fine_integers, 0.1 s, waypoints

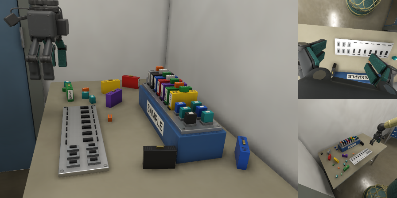R 631 -74 255, 0 0 -100, 0 100 0, 112. Base. Camera 828 -700 435, 8 93 -37, 100 -7 5
63128,-7406,25512,-3,31411,25,11191,0,0,0

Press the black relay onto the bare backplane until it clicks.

63157,-7329,25499,-7,31414,5,11194,2,0,421
